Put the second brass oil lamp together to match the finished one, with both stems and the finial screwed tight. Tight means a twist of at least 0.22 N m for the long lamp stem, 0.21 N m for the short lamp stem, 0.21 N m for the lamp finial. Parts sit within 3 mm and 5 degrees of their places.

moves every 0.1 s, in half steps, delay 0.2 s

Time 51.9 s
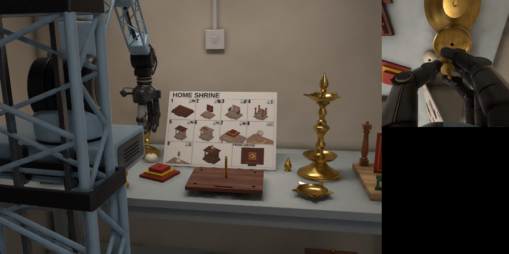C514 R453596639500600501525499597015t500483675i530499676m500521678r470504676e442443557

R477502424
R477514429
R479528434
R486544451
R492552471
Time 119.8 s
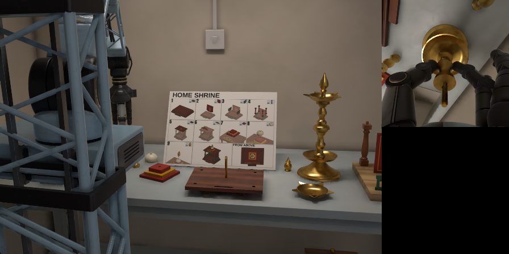C514 R428597654500600500501500600028t500472676i530594676m500523678r470594676e430454566

R500500500500604500500
R500500500500604500500
R500500500499602498500
R497500499499600498500
R497500499501600497500
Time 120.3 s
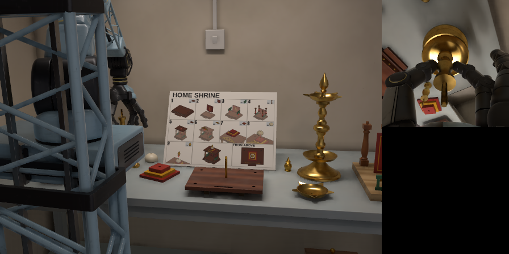C514 R428597654499600500582501557028t500472676i530594676m500523678r470594676e418455565

R500500500502600499500
R500500500500598500500e447516498
R500500500500598500500
R498500501499600498500
R500500500499600498500
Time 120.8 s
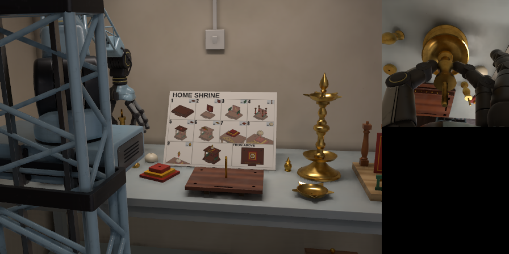C514 R428597654499600500596501471028t500473675i530594676m500524678r470594676e405458564

R500500500500598500500
R500500500500596500500
R500502500500590500500
R500502500500576500500
R500500500500554500500
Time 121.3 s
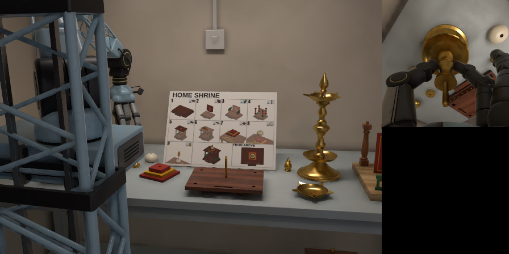C514 R429597655500600500537500407028t500474675i530594676m500525678r470594677e395464564

R500500500499528498500
hold
hold
Rt500509497m500485495
Rt500504499m500494498
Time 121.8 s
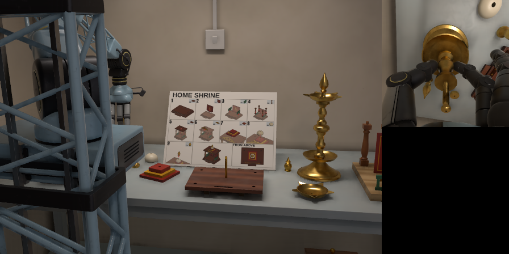C514 R429597654500600500505500400028t500474675i530594676m500525678r470594676e391466564

Rt500499500m500500501
Rm500501500
Rt500499500
Rt500499500m500500499
Rt500497500m500501500
Rt500493500i500507497m500506500r500507497
Rt500493500i500518490r500517491
Ri500520488r500523486
Ri500518488r500519487
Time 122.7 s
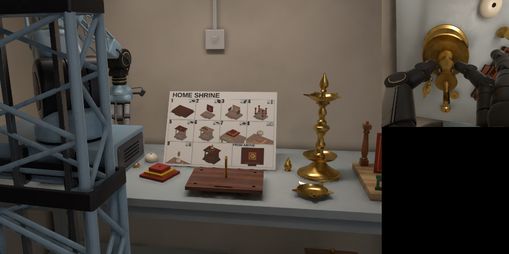C514 R429597655500600500505500400039t500468676i530598675m500531679r470598675e391466564

R500500500i500512491r500513490
Ri500509493r500508494
hold
R500500500501498502500i500504497r500502498
R500500500501482502500
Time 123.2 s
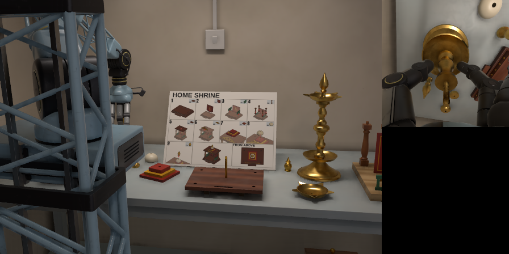C514 R429597655500600500505500400045t500465676i530622659m500533679r470624658e391466564

R502500499500458500500r500503497
R499498498500432500500
R499498498500416500500
R502498499500406500500
R501498502500402500500
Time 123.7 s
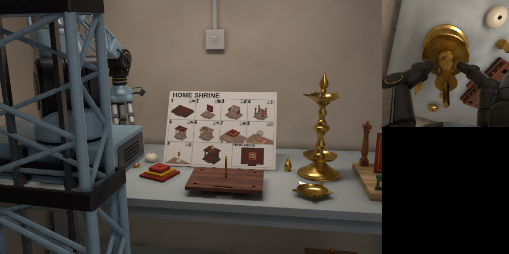C514 R428597655500600500540500408045t500465676i530625657m500533679r470622659e397462564

R500498500500402500500
R501500497500402500500
R502500499500400500500e539484502
R502500499498400501500
R500500500498402501500
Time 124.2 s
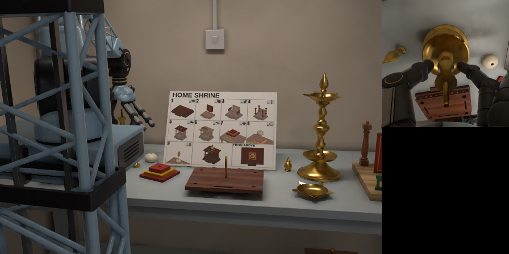C514 R428597654500600500596500474045t500465676i530625657m500533679r470622659e408457565

R503498501500402500500
R503498501501400502500
R502500499501398502500
R499502498500398500500
R499500498500396500500
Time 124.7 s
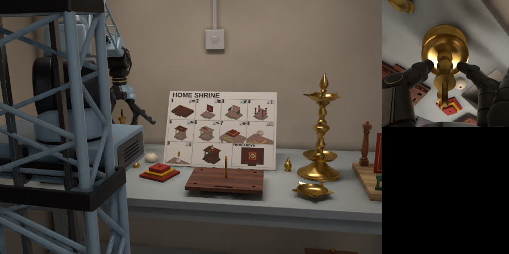C514 R428597654500600500580500560045t500465676i530625657m500533679r470622659e420454565

R497498499498396501500
R500498500498396501500
R500500500500396500500
R499500498500396500500
R502500499500396500500
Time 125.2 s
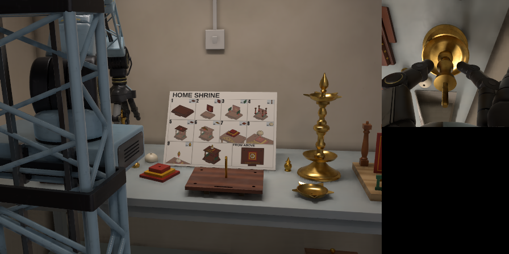C514 R428597654500600500498500600045t500465676i530625657m500533679r470622659e433453566

R502500499498396501500
R502500499498398501500
R500498500501398502500
R500498500501396502500
R500498500500398500500
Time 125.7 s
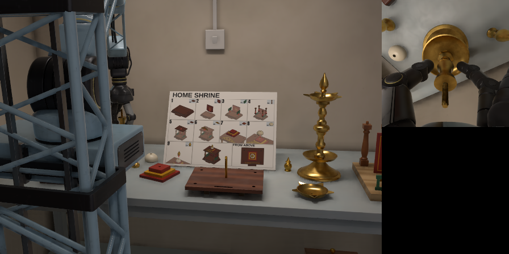C514 R429597653501600500418501557045t500465676i530625657m500533679r470622659e446454566

R501500502500400500500
R498502501500402500500
R500500500500402500500
R500500500500402500500
R502500499500400500500
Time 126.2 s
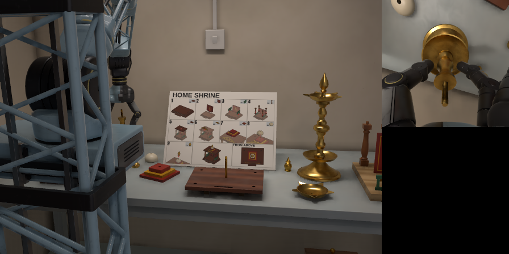C514 R429597654500600500405500469045t500465676i530625657m500533679r470622659e458458567

R502500499498400501500
R502500499498402501500
R500500500500404500500
R500500500500404500500
R500498500500414500500
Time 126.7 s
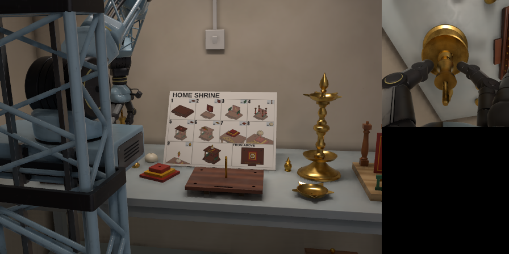C514 R429597654500600500466500406045t500465676i530625657m500533679r470622659e469463567

R500502500501430502500
R500500500501456502500
R497500499500480500500
hold
R500500500
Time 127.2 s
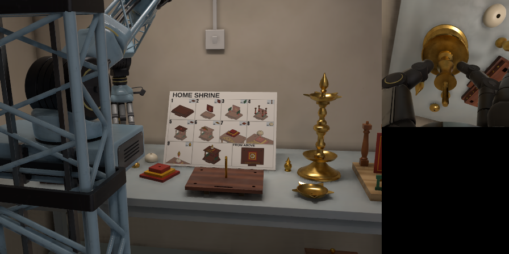C514 R429597654500600500527500404045t500465676i530625657m500533679r470622659e475467567

hold
hold
Rt500502500m500497499r500502498
Rt500504500m500494499
Rt500504500
Rt500504500m500495500r500503497
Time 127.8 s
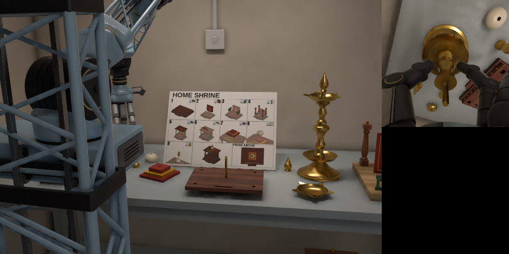C514 R429597654500600500527500404043t500466676i530625657m500532678r470622660e475467567

Rt500504500m500496500
Rt500504500m500496500
Rt500504500m500501500
Rt500504500m500501500
Rt500502500i500499501m500495499
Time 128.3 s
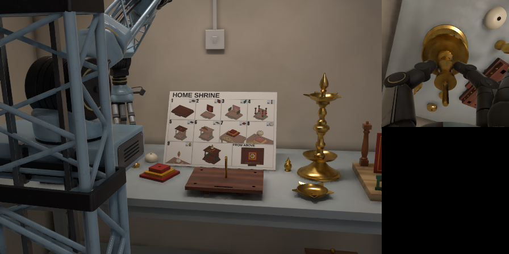C514 R429597654500600500527500404032t500472676i530625657m500527678r470621661e475467567

Rt500506498i500496504m500487497r500500499
Rt500510496i500492507m500481494r500496503
Ri500491507m500483494r500493505
Rt500512496i500492507m500483494r500495504
Rt500511497i500492506r500497502
Ri500492505r500499500
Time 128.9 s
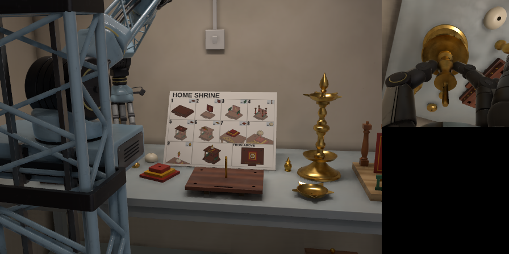C514 R429597654500600500527500404028t500473675i530615665m500525678r470610669e475467567

Ri500492505r500499501
Ri500494504r500496502
Ri500493504r500494503
hold
Ri500497501r500495503
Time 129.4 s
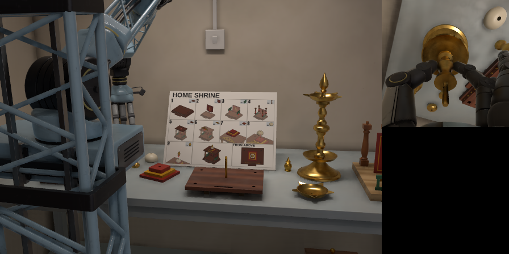C514 R429597654500600500527500404028t500473675i530604672m500525678r470605672e475467567

R500500500500506500500i500497501r500494503
R498500501500526500500i500497501
R498500501500548500500i500496502r500497501
R498500501500572500500i500496502r500497501
R498498501500588500500
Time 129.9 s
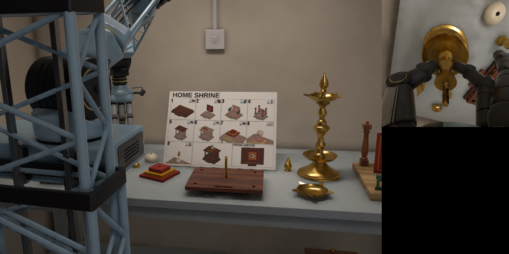C514 R429597654500600500509500400028t500473675i530598675m500525678r470597675e473465567

R500500500500596500500
R500500500500598500500
R500500500500600500500
R500500500500600500500
R500500500500600500500
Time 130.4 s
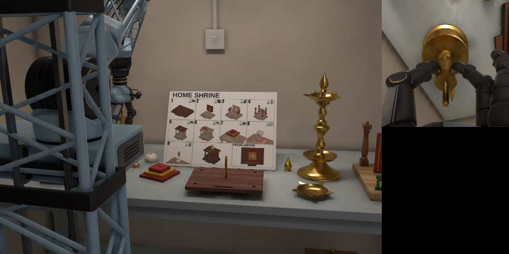C514 R429597654500600500431500427028t500473675i530595676m500525678r470595676e463460567

R498500501500600500500
R498500501500600500500
R498500501500600500500
R498500501500600500500
R499500503500602500500
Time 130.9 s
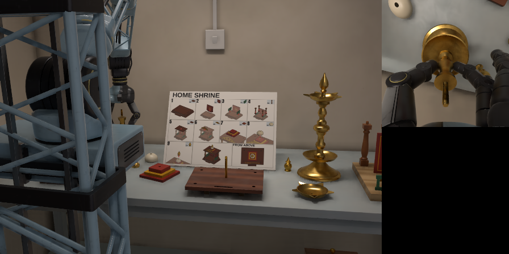C514 R429597654500600500400500510028t500473675i530595676m500524678r470595676e451456566

R499500503500604500500
R499500503500604500500
R500500500500604500500
R500500500500604500500
R500500500500604500500
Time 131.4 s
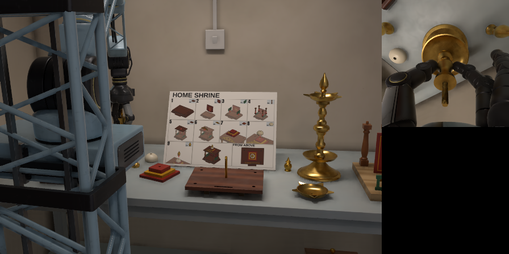C514 R429597654500600500449500586028t500473676i530595676m500524678r470595676e439453566

R500498500500604500500
R500500500500604500500
R500500500500604500500
R500500500500604500500
R500500500499604498500
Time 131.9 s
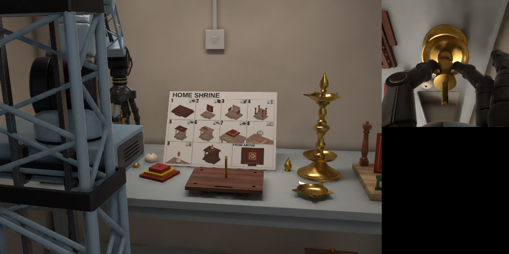C514 R428597654500600500540500592028t500473676i530595676m500524678r470595676e426454566

R500498500499604498500
R500498500502602499500
R500500500502600499500
R500500500500600500500
R500498500500600500500
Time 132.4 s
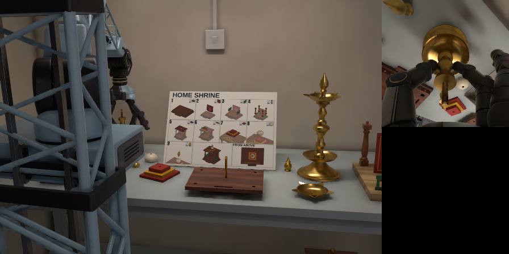C514 R428597654500600500597500522028t500473676i530595676m500524678r470595676e414455565

R499498498499598498500
R499498498499598498500
R500498500500600500500e447522498
R500498500500600500500
R499500498499598498500
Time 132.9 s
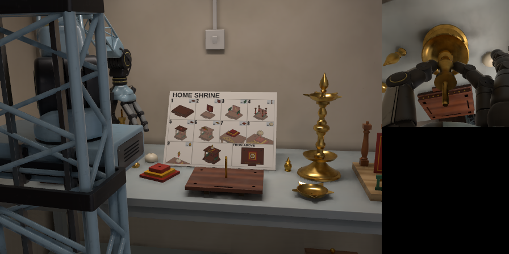C514 R429597654499600500578500437028t500473676i530595676m500524678r470595676e402460565

R499500498499594498500
R499500498500580500500
R500500500500564500500
R500500500500538500500
hold
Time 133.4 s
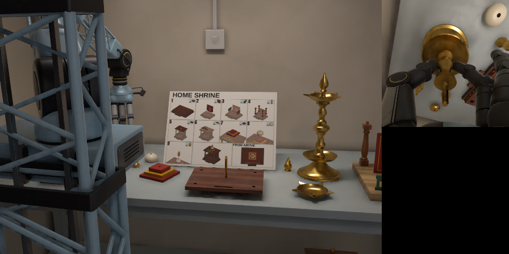C514 R429597654499600500512500401028t500473676i530595676m500524678r470595676e392465564

hold
Rt500509497m500486496
Rt500503499m500495499
Rt500499500m500501500
hold
Rt500499500
Rt500499500m500500499
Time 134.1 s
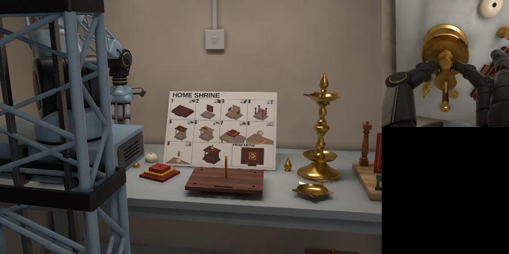C514 R429597654500600500506500400032t500471676i530595676m500527678r470595676e392465564

Rt500497500m500502500
Rt500493500i500508496m500507500r500508496
Ri500517491r500517491
Rt500496500i500522486m500504500r500517490
Ri500518487r500516489
Ri500512491r500514490
R500500500500498500500i500508494r500510492
